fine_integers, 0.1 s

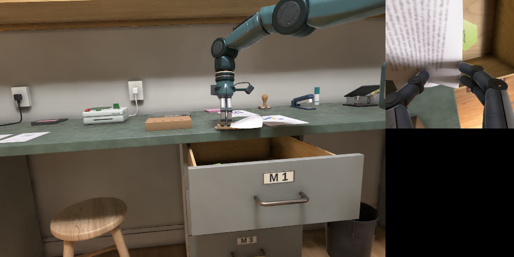R 506 373 213, -18 7 -98, -98 10 19, 38, tips 0 -34 122, 10 18 123, -10 20 123. Camera -228 532 336, 98 -8 -18, -9 -99 -5
50581,37255,21297,20296,-22608,-2612,3846,0,-3415,12217,967,1788,12342,-967,1953,12329

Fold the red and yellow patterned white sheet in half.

50335,37260,21218,20504,-22432,-2479,3872,0,-3424,12221,967,1783,12346,-967,1933,12326
